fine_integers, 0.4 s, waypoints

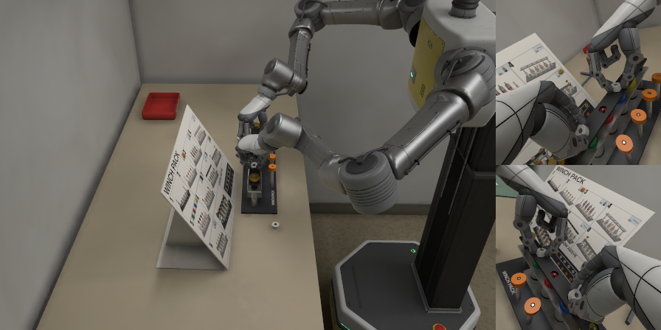R 599 -26 121, -8 21 -97, 87 50 4, 12, tips 16 37 134, 26 66 136, 6 66 135, -11 47 60. L 599 97 122, -5 -20 -98, -87 49 -5, 13, tips 16 -36 133, 26 -65 135, 7 -65 135, -11 -46 60. Base. Camera 582 1278 988, 3 -80 -59, -100 -3 0
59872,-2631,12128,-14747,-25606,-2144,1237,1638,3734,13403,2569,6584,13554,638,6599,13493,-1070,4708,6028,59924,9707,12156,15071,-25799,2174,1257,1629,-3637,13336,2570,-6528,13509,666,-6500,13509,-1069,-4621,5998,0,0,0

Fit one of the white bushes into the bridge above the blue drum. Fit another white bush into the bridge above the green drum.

59613,-2272,11880,-15604,-27267,-684,4,1536,5023,13007,2486,5889,13327,633,6058,13294,-1069,4640,6060,59630,9356,11963,15919,-27440,648,6,1532,-4303,13181,2477,-6098,13363,649,-5946,13264,-1065,-4540,6062,6,5,-2
